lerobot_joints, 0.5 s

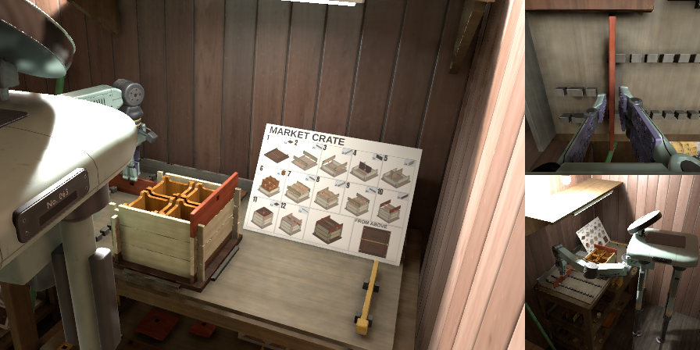R joints -56 109 88 84 72 94 70, 776 124 87, 1 0 -100, -99 15 0, 20. Torso joints 603. Base. Camera -379 -470 663, 90 15 -41, 19 -98 6
{"j1.pos": -56.5, "j2.pos": 108.7, "j3.pos": 88.0, "j4.pos": 84.0, "j5.pos": 71.8, "j6.pos": 93.6, "j7.pos": 70.4, "grip.pos": 17, "t1.pos": 602.9, "forward.pos": 0.0, "left.pos": 0.0, "turn_left.pos": 0.0}

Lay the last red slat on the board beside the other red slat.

{"j1.pos": -57.0, "j2.pos": 114.3, "j3.pos": 80.2, "j4.pos": 84.3, "j5.pos": 66.4, "j6.pos": 101.1, "j7.pos": 79.8, "grip.pos": 21, "t1.pos": 602.9, "forward.pos": -0.2, "left.pos": -0.1, "turn_left.pos": 0.0}
